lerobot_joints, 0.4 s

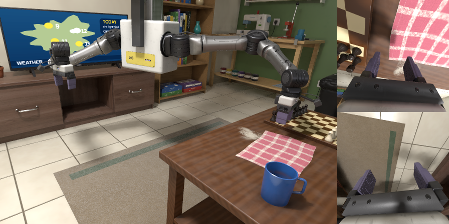R joints 53 41 -50 121 73 -115 67, 438 -200 129, 0 0 -100, 0 -100 0, 94. L joints 77 123 -100 86 99 -69 42, 87 780 84, 0 -1 -100, 99 -16 0, 58. Torso joints 66. Camera 1085 820 437, -79 -49 -37, -54 84 4
{"right_j1.pos": 53.5, "right_j2.pos": 41.0, "right_j3.pos": -49.6, "right_j4.pos": 121.1, "right_j5.pos": 72.7, "right_j6.pos": -115.1, "right_j7.pos": 66.5, "right_grip.pos": 100, "left_j1.pos": 76.7, "left_j2.pos": 122.6, "left_j3.pos": -100.4, "left_j4.pos": 86.3, "left_j5.pos": 99.5, "left_j6.pos": -69.3, "left_j7.pos": 41.9, "left_grip.pos": 61, "t1.pos": 65.8}

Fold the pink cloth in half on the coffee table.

{"right_j1.pos": 53.5, "right_j2.pos": 41.0, "right_j3.pos": -49.6, "right_j4.pos": 121.2, "right_j5.pos": 72.7, "right_j6.pos": -115.1, "right_j7.pos": 66.5, "right_grip.pos": 100, "left_j1.pos": 79.5, "left_j2.pos": 116.1, "left_j3.pos": -106.8, "left_j4.pos": 76.1, "left_j5.pos": 101.9, "left_j6.pos": -65.7, "left_j7.pos": 37.8, "left_grip.pos": 50, "t1.pos": 65.9}
